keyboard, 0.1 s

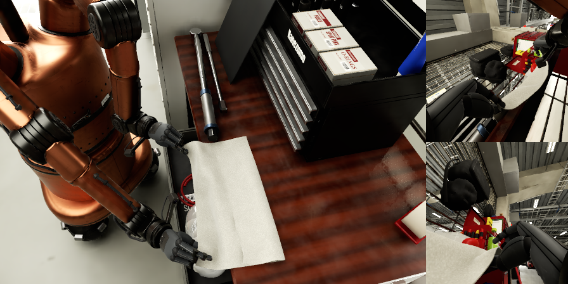R -5 696 217, 94 14 -31, -6 -82 -56, 15, tips 13 19 104, 13 57 105, 5 36 62, -8 34 56. L -68 694 488, 83 41 -38, -25 88 41, 0, tips 6 -40 103, 15 -41 105, 5 -38 53, -8 -37 47. Camera 1417, 1 80 60, 100 -1 0

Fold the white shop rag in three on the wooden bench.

R> f1 w1 x5 thumb 0 1 0
